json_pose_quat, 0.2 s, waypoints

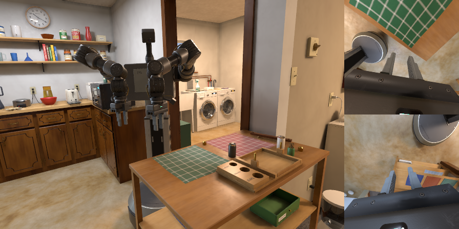R 495 -80 1008, 0 0 -100, -88 47 0, 32. L 591 141 1010, 1 0 -100, 88 -48 0, 32. Base. Camera 1501 312 1273, -97 -11 -21, -10 99 -4
{"right": {"position": [0.495, -0.080, 1.008], "rotation": [0.001, -0.515, 0.857, 0.000], "gripper": 0.032}, "left": {"position": [0.591, 0.141, 1.010], "rotation": [0.001, 0.860, 0.511, 0.003], "gripper": 0.032}, "base": [0.000, 0.000, 0.000]}

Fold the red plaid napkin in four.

{"right": {"position": [0.500, -0.081, 1.005], "rotation": [-0.002, -0.515, 0.857, 0.001]}, "left": {"position": [0.596, 0.141, 1.007], "rotation": [-0.001, 0.860, 0.511, 0.000]}, "base": [0.035, 0.000, 0.001]}
